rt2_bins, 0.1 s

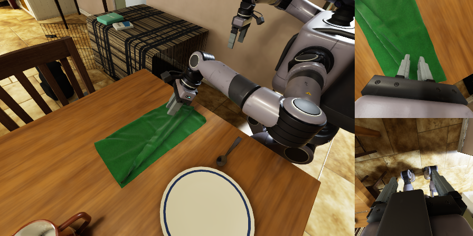R 403 18 889, 0 0 -100, 0 -100 0, 94. L 343 557 820, 26 33 -91, 79 -61 0, 24. Camera 40 888 1278, 42 -51 -75, -73 -68 6

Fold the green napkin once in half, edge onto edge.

0 128 128 128 128 128 128 0 132 112 126 127 130 128 191
